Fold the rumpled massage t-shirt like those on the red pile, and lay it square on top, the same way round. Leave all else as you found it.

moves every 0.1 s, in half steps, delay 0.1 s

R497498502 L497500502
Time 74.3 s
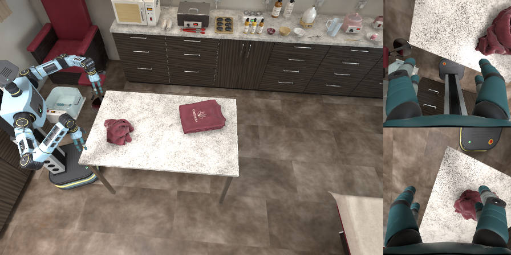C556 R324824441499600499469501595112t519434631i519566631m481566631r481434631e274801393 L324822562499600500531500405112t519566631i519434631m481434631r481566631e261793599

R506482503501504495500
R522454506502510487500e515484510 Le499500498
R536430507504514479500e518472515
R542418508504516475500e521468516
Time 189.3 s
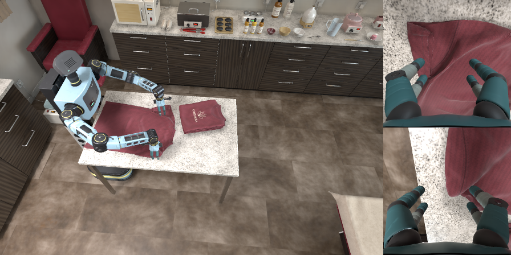C556 R439866443499600499503501600080t519452631i519548631m481548631r481452631e367794421 L443866540499600500525501403080t518548631i519452631m481452631r481548631e382823587

R499538514t500505500i500496500m500496500r500504500 L522546501t500491499i500516499m500516499r500484499
R499538514t500503500i500496500m500497500r500503500 L519546501499500498500t500495500i500508500m500508500r500495500
R501536513t500507499i500490499m500490499r500509499 L514544501t500490500i500505500m500505500r500495500
R500538512t500502500i500497500m500497500r500502500 L510540501t500495500i500504500m500504500r500496500
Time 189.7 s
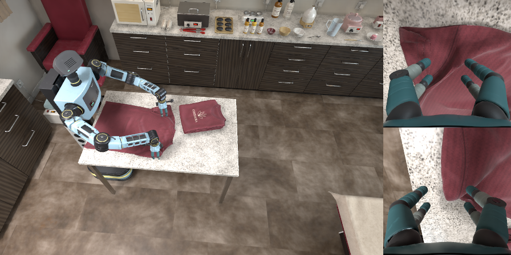C556 R440873445499600499503501600068t519458631i519542631m481542631r481457632e368797423 L447873540498600500525501403057t518538631i519465631m481465631r481535631e382822584

R501538509t500499500i500502500m500502500r500499500 L506536503t500499500i500502500m500502500r500498500
R498538504 L504530507t500493499i500515498m500515498r500485498
R497536502t500501500i500499500m500499500r500500499 L500524512t500499500i500501500m500501500r500499500
R497524502t500507500i500490499m500489499r500510499 L496516521t500494499i500507499m500507499r500492499
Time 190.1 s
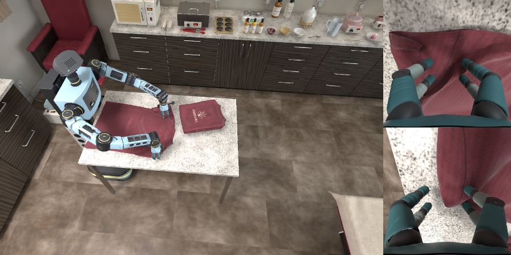C556 R440879446499600499503502600064t519459631i519540631m481540631r481460631e369800426 L449880540499600500525500403048t518533631i519469631m481469631r481531631e382823582

Rt500505500i500496500m500496500r500504500 L490510531t500492499i500508499m500508499r500492499
Rt500505500i500495500m500495500r500505500 L488506539t500494499i500507499m500507499r500493499
Rt500510500i500495500m500495500r500510500 L488502544i500503500m500503500r500497500
Rt500511500m500495500 L488500546t500507501i500491501m500491501r500509501
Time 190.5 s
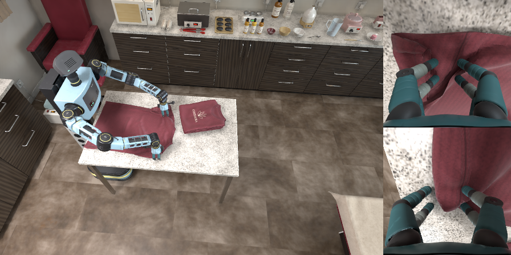C556 R440883446499600499503501600053t519465631i519534631m481534631r481465631e369802427 L448882545500600500525500403029t518524630i519479630m481479630r481522630e380825587

Rt500512500i500490500m500490500r500512500 L497498499
Rt500505500i500488500m500488500r500510500 Lr500508501
Rt500505500r500505500
Rt500504500i500495500m500495500r500504500
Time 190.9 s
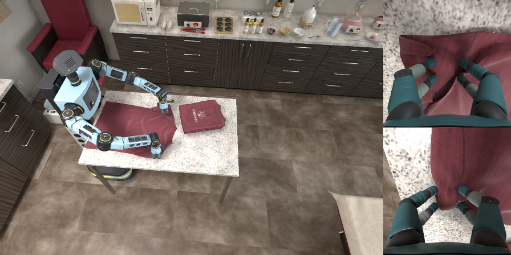C556 R440883446499600498503502600031t519477631i519524631m481524631r481478631e369802427 L447882547499600500525500403045t518531631i519470631m481470631r481530631e381825587

Rt500503499i500497499m500496499r500504499
Rt500508498i500490497m500489497r500512497
Rt500511496i500484494m500484494r500517494
Rt500509497i500486495r500514495
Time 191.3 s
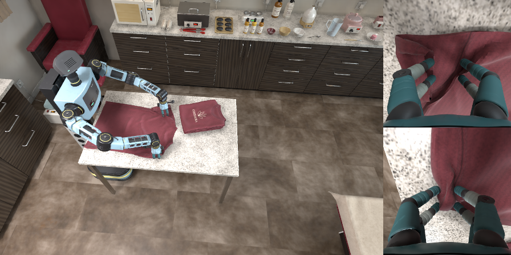C556 R440883446499600498503502600018t519483630i519517630m481516630r481485630e369802427 L447882546499600500525500403046t518531631i519469631m481469631r481531631e381825587

Rt500507498i500490497m500490497r500510497
Rt500502500i500497500m500498500r500502500
Rt500499501i500501501m500501501r500499501
Rt500499502i500502502m500502502r500498502
Rt500499501i500502501 Lt500501500i500498500m500498500r500502500
Rt500499501i500503501m500502501r500497501 L496500509
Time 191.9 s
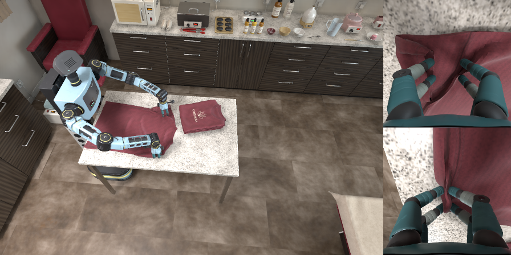C556 R440883446499600499503502600006t519488629i519510628m481510628r481492628e369802427 L447882546499600500525500403046t518531631i519469631m481469631r481531631e381825587

Rt500500501i500502502m500501502r500497502 L492502523
Rt500502500i500497500m500497500r500503500 L490504534
R497498502t500508497i500488495m500488495r500512495 L487504538t500501500
Rt500516493i500476488m500476488r500524488 L490502538
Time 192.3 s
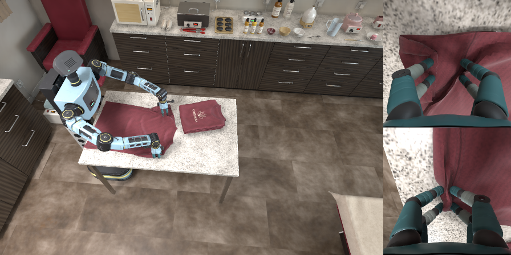C556 R440883446499600499503501600009t519487630i519512630m481511630r481489630e369802427 L447883549499600500525500403048t518532631i519468631m481468631r481533631e380826590

R496498500t500519490i500472483m500472483r500527483 L492502537
L492500537
Rm500473483r500527483 L492500537t500501500i500499500m500499500
L492498537
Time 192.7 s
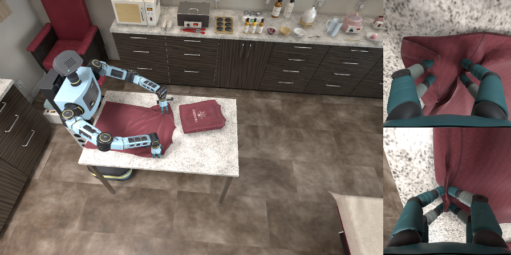C556 R440883446499600499503501600002t519491629i519508629m481508629r481493629e369802426 L445883555500600500525500403049t518533631i519468631m481468631r481535631e377827596

L493498539r500496500
L493500539
L491500540r500494500
L491500540
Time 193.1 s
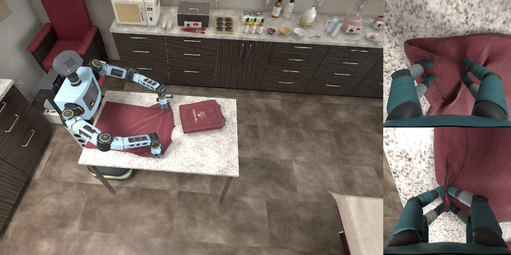C556 R440883446499600499503501600002t519491629i519508629m481508629r481493629e369802426 L444883562500600500525500403050t518533631i519467631m481467631r481538631e376827601

L491498540r500491499
L491498540r500489499
L491500540t500501500i500499500m500498500
L491500540r500486499
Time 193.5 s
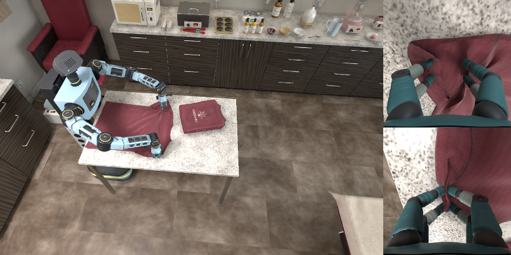C556 R440883447499600499503501600002t519491629i519508629m481508629r481493629e369802426 L443883568500600500525500403050t518533631i519467631m481467631r481540631e374827606

L491498536r500496499e488504516
L493498527r500502500
Lr500504500
hold
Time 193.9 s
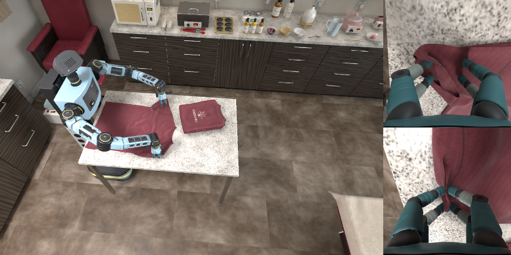C556 R440883446499600498503502600002t519491629i519508629m481508629r481493629e369802426 L442883573499600500525500403051t518534631i519467631m481466631r481531631e372827608

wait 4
L497498499
R497498499
hold
L497498499
R496498500
hold
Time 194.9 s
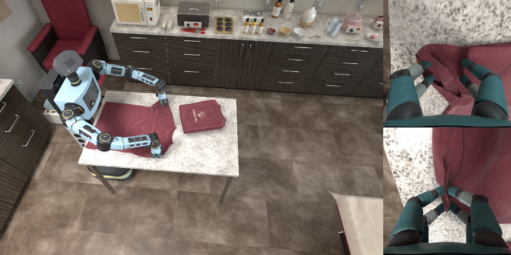C556 R439882446499600498503502600002t519491629i519508629m481508629r481493629e369802426 L442883574499600500525500403051t518534631i519467631m481466631r481533631e372827608

hold
R497498499
R498498497 L499498503
R495498491 L499498505
R496498489 L499498510
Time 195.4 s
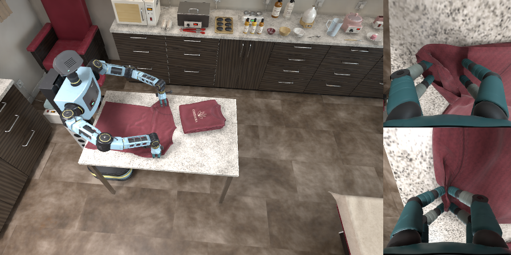C556 R439882446499600498503502600002t519491629i519508629m481508629r481493629e369802426 L442883574499600500525500403051t518534631i519467631m481466631r481533631e372827608

R495498487 L497498511
R495496487 L497498511
R494496485 L497498511
R494496485 L498498513
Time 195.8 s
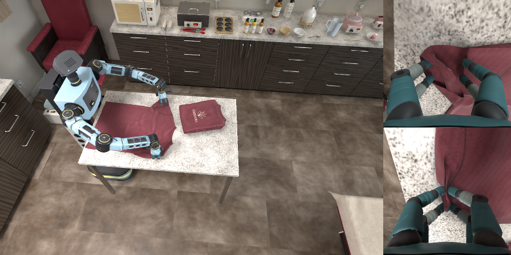C556 R439882443499600498503502600002t519491629i519508629m481508629r481493629e368801425 L442883576499600500525500403051t518534631i519467631m481466631r481533631e371827610

R493498483 L498498513
R494498485 L498500513
R494498485 L498500513
R495496484 L498498513
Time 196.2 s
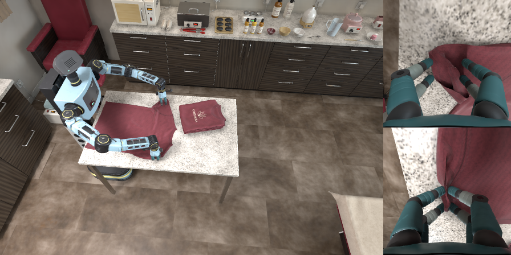C556 R438882441499600499503502600002t519491629i519508629m481508629r481493629e367801423 L442883578499600500525500403051t518534631i519467631m481466631r481533631e371827611

R495496484 L498498513
R496496486 L497498511
R496496486 L497498511
R496498486 L497498511
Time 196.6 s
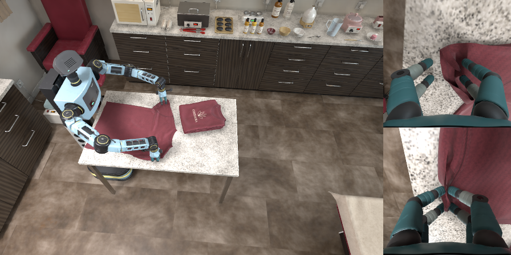C556 R438882438499600499503501600002t519491629i519508629m481508629r481493629e367801422 L442883580499600500525500403051t518534631i519467631m481466631r481533631e370826612

R495498487 L497498511
R495498487 L498498513
R495496487 L498498513
R496496486 L497498511
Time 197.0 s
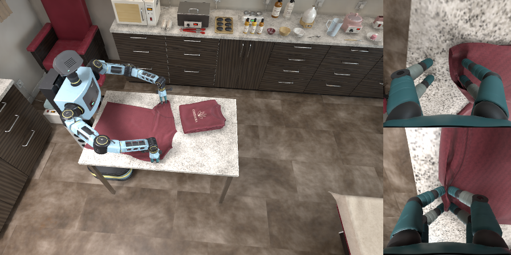C556 R437881436499600499503501600002t519491629i519508629m481508629r481493629e366801421 L442883582499600500525500403051t518534631i519467631m481466631r481533631e370826613

hold
R497498495 L498500504
L498500501
hold
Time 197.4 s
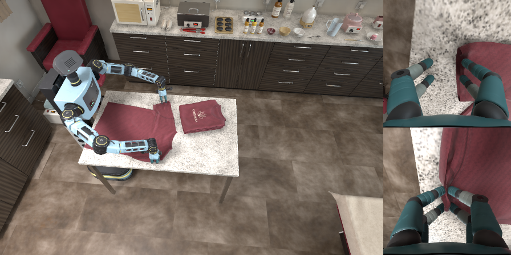C556 R437881435499600499503502600002t519491629i519508629m481508629r481493629e366801421 L442883583499600500525500403051t518534631i519467631m481466631r481533631e370826613

hold
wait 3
R498498504 L500490496500498500500m500500501
R498498508 L502484492500496500500t500496500i500506500m500506500r500494500
R499498510 L505480488500494500500t500497500i500502500m500503500r500498500
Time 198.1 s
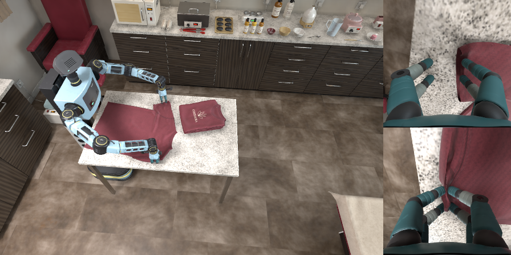C556 R437881435499600498503502600002t519491629i519508629m481508629r481493629e366801421 L442882582499600500525500403051t518534631i519467631m481466631r481533631e370826613

R499498510 L506482483500494500500t500495499i500507499m500507499r500493499
R499498510 L509486479500492500500t501500500i500500501m500501500r500500501
R499500510 L508490474500490500500t500500501i500500501r500500501
R498500513 L509494472500490500500t500500501
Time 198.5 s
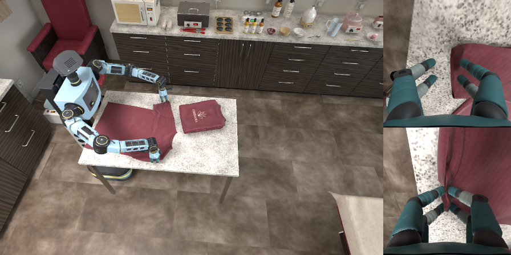C556 R438881437499600498503502600002t519491629i519508629m481508629r481493629e366801421 L444880579499600500530500405044t519531631i519470631m481470631r481530631e372825610

R498500513 L509500472500490500500
R498498513 L507508475500492500500
R498498513 L504514484
R498498513 L501518490
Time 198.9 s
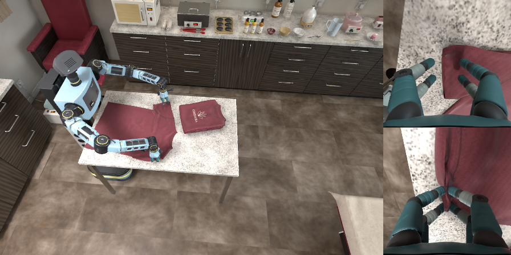C556 R438881439499600498503502600002t519491629i519508629m481508629r481493629e367801422 L446881575499600500534500406044t518530631i519470631m481470631r481530631e374825607

R498498513 L500520496
hold
L498508501
L498502501
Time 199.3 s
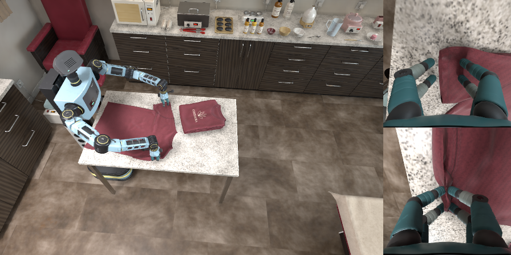C556 R438881440499600498503502600002t519491629i519508629m481508629r481493629e367801422 L446883574499600500535500406044t518530631i519470631m481470631r481530631e374826606

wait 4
L498502501
hold
L497504499
L497504499
hold
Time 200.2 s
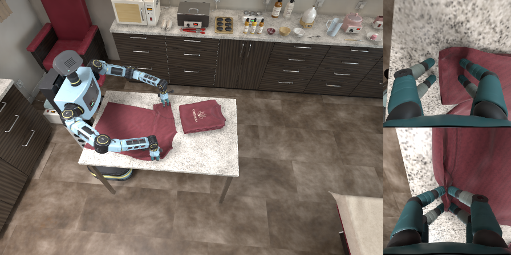C556 R438881440499600498503502600002t519491629i519508629m481508629r481493629e367801423 L446884574499600499535500406044t518530631i519470631m481470631r481530631e374826605

hold
Lt500498499i500503499m500502500r500497499
Lt500491498i500514497m500513498r500487497
Lt500485496i500523493m500522494r500477493
Lt500483496i500525492m500525492r500475492
L497502502i500516495m500516495r500483495
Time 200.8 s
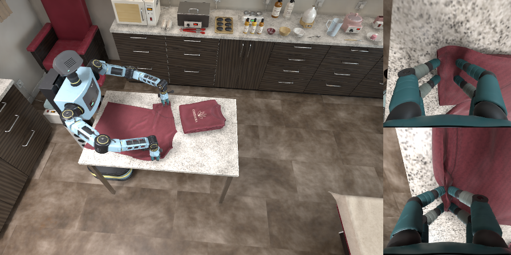C556 R438881440499600498503502600002t519491629i519508629m481508629r481493629e367801423 L446884574499600500535500406019t518520629i519484628m481483628r481516628e374826605

Lt500496500i500504500m500504500r500496500
Lt500500502i500496504m500498503r500502503
L498502501t500502502i500494504m500496503r500504503
L498504501t500502502i500494503m500496502r500504503
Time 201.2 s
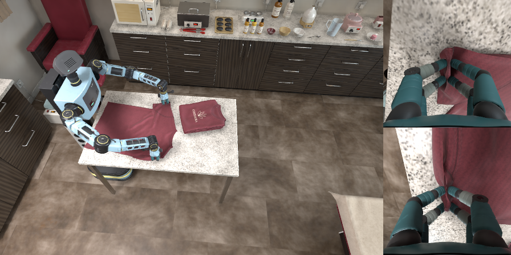C556 R438881440499600498503502600002t519491629i519508629m481508629r481493629e367801423 L446884574499600500535500406006t518513628i519490628m481489628r481510627e374826605

Lt500502502i500496502m500496502
Lt500503502i500497502r500504502
L498504501i500497502m500497502r500504502
L498504501500500500500
Lt500505502i500495501m500496501r500506502
L498504501t500508502i500492501m500493501r500509502
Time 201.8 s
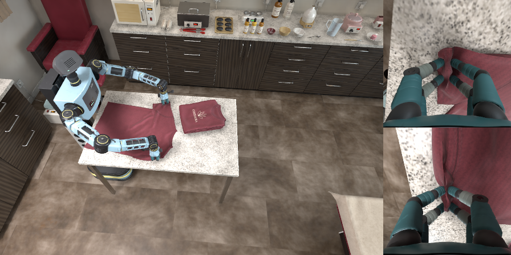C556 R438881440499600499503502600002t519491629i519508629m481508629r481493629e367801423 L446884574499600500535500406011t518514629i519487630m481486630r481512629e374826605

Lt500509501i500491501m500492501r500510501
R498498501 L497504499t500509501i500492501m500492501r500510501
L497504499t500507501i500494501m500494501r500508501
Lt500506501i500495501m500494501r500507502
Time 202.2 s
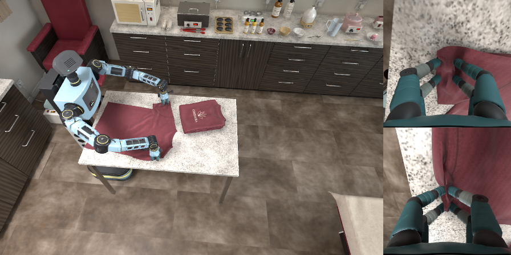C556 R438881440499600498503502600002t519491629i519508629m481508629r481493629e367801423 L446884574500600500535500406026t518521630i519479631m481479631r481520630e374826606

L498502501i500495501r500506502
Lt500500501i500501500m500501500r500500501
Lt500490497i500516495m500516495r500486496
Lt500481493i500529488m500528488r500474489
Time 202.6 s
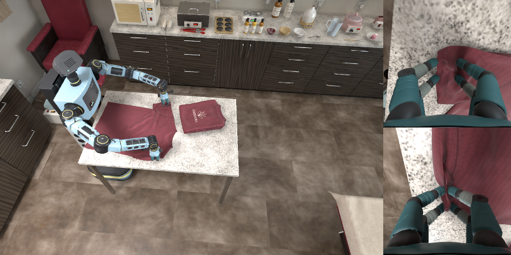C556 R438881440499600498503502600002t519491629i519508629m481508629r481493629e367801423 L446884574499600499535500406031t518524631i519476631m481477631r481522631e374826606

Lt500478491i500532485m500532485r500469485
Lt500483493i500525487m500524487r500475487
L496500500t500488496i500517492m500519491r500481491
L496502500t500489496i500515492m500518491r500482491
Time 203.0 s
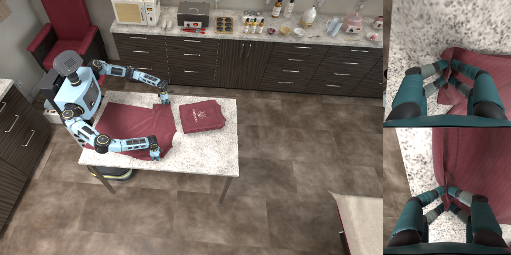C556 R438881440499600498503502600002t519491629i519508629m481508629r481493629e367801422 L446884574499600500535500406001t518511627i519494626m481492627r481509627e374826605

Lt500489496i500514493m500517492r500483492
L498504501t500491497i500512495m500514494r500485494
Lt500493498i500509496m500512495r500488495
Lt500494498i500507497m500510496r500490496
Lt500496499i500505498m500508497r500493497
Lt500491497i500511495m500514494r500486494
Lt500485493i500521488m500523487r500477487
Lt500484492i500522487m500524485r500476486
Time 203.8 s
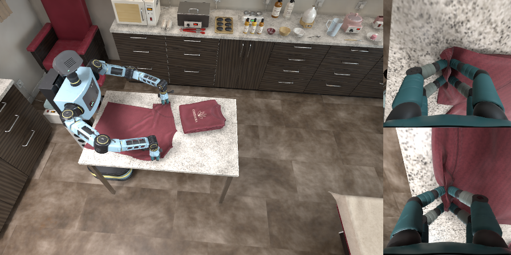C556 R438881440499600498503502600001t519491629i519508629m481508629r481493629e367801423 L446884574499600500535500406001t518511628i519494627m481492628r481509628e374826605

L498502501t500484492m500525485r500475485
Li500522487
hold
L498504501
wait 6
R493474504496500500500 L496500498
R489448509494500501500 L496496493
R484428509489500502500 L495494491
R484422509489500502500 L494492490
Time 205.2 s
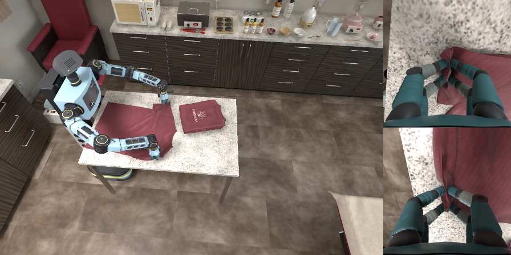C556 R437876441499600496503504600001t519491629i519508629m481508629r481493629e366797421 L446884574499600500535500406001t518511628i519494627m481492628r481509628e374826605

R483420507489500502500 L494490490
R485422506488500503500 L496488489
R484426505488500503500 L497488488
R484432500487500501500 L495490484
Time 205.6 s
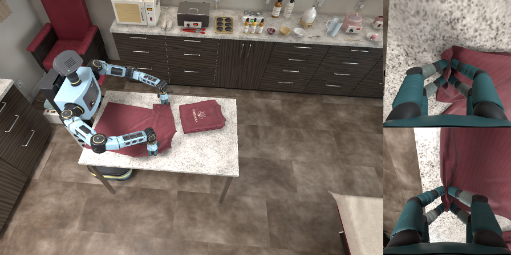C556 R435865442499600490503510599001t519491629i519508629m481508629r481493629e365793419 L445883572499600500535500406001t518511628i519494627m481492628r481509628e374826605

R484440493482500501500 L494492478
R487450485476502502500 L493494472
R486462476472502504500 L493494465
R487468473472500504500 L493496460
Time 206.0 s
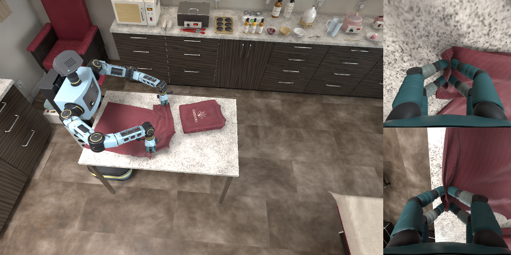C556 R433855441498598481503519598001t519491629i519508629m481508629r481493629e365788418 L445882569499600500535500406001t519511628i519494627m481492628r481509628e375826604

R486470469471500503500 L492498458
R486470469471500503500 L492498458
R487472466470500504500 L490498459
R488472468470500504500 L492498458
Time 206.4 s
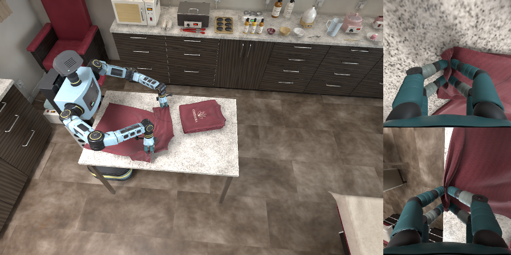C556 R431849435496593464503537593001t519491629i519508629m481508629r481493629e365784419 L444881561499600500535500406001t519511628i519494627m481492628r481509628e376827600

R488474468470500504500 L492498458
R489474469471500503500 L493498460
R490482478479500500500 L494498473
L496498486
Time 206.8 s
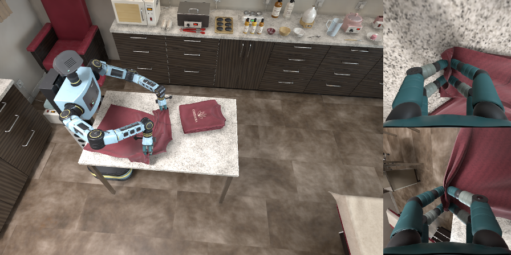C556 R429845429495587450502550587001t519491629i519508628m481508629r481493629e365782420 L443881555499600500535500406001t519511628i519494627m481492628r481509628e377827597

R496494498496500500500
hold
hold
hold
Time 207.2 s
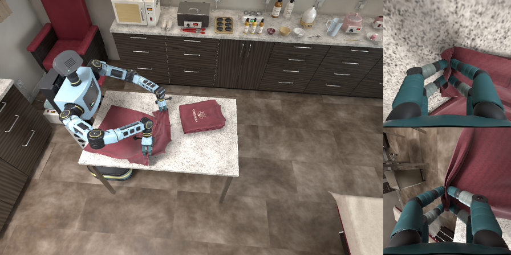C556 R429844428495584446502554584001t519490629i519508628m481508629r481493629e365782420 L443881553499600500535500406001t519511629i519494627m481492628r481509628e377827596

hold
hold
hold
hold
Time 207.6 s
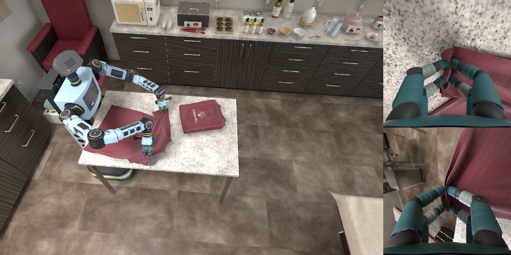C556 R429844428494584446502554584001t519490629i519508628m481508629r481493629e366782420 L443881553499600500535500406001t519511629i519494627m481492628r481509628e377827596

R496498498515500498500e492494491
R495496496529500497500
R494494494540500498500
R494492494545500497500
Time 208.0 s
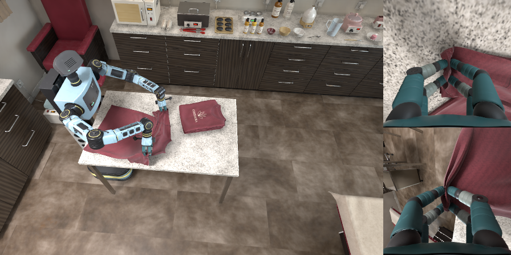C556 R428844428495589454502546589001t519491629i519508628m481508629r481493629e363781416 L443881553499600500535500406001t519511629i519494627m481492628r481509628e377827596

R497490495546500496500
R497492495548500495500
R497492495548500495500
R494492494546500496500
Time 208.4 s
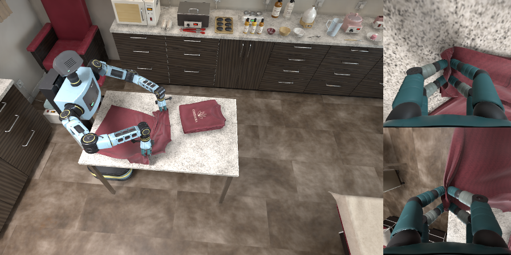C556 R428843428497598479503521598001t519491629i519508629m481508629r481493629e357783410 L443881553499600500535500406001t519511629i519494627m481492628r481509628e377827596

R496492493546500496500
R496492493546500496500
R496494493546500496500
R497494495546502496500
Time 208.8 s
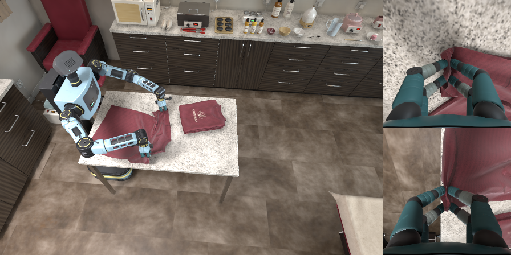C556 R428842427499600506503494600001t519491629i519508629m481508629r481493629e352785406 L443881553499600500535500406001t519511629i519494627m481492628r481509628e377827596

R497496495546502496500
R497496495544500495500
R496496498532500495500
hold
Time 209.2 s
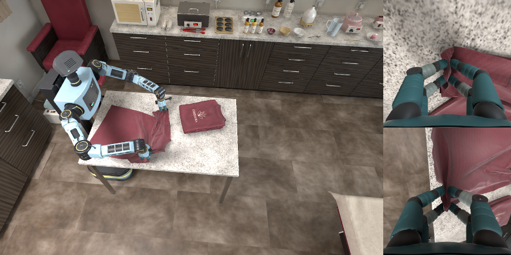C556 R428842427501595532503468595001t519491629i519508629m481508629r481493629e349788404 L443881553499600500535500406001t519511629i519494627m481492628r481509628e377827596

hold
hold
hold
hold
